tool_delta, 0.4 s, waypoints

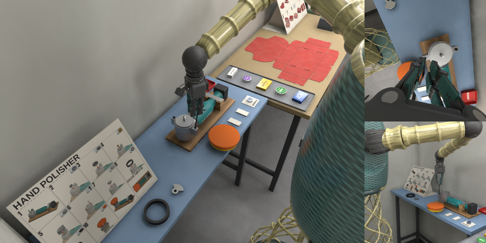R 22 727 794, 0 100 -1, -34 1 94, 16. Base. Camera 929, -3 71 71, 100 4 0

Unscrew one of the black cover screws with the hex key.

R500500504500500500484 B500500500
